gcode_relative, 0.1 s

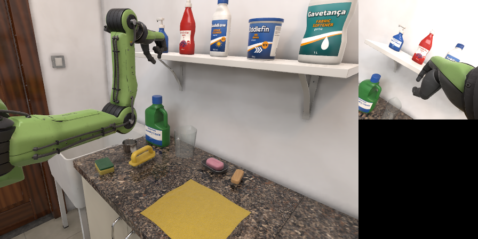R 605 -25 512, 48 22 -85, 85 11 51, 8, tips 16 30 123, 16 63 123, 6 43 73, -10 40 65. Camera 73 -683 564, 67 67 -33, 71 -70 2

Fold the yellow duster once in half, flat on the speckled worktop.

G91 G1 X-1.3 Y-10.0 Z-21.2 A0.8 B0.4 C-1.3 S19.5
M100 (middle) 0.3 -0.2 1.1
